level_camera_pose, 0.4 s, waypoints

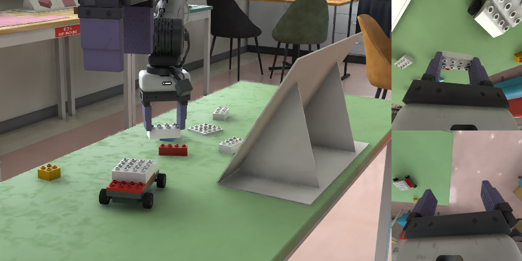R -76 106 633, 0 100 0, -20 0 -98, 94. L -58 345 1187, 0 100 0, -97 0 -22, 57. Base. Camera 1151, 0 29 96, 100 -2 0
R481527408500600500480500402094 L485586547500600500403500478057 B500500500

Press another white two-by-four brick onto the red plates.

L475585513500600500400500507047
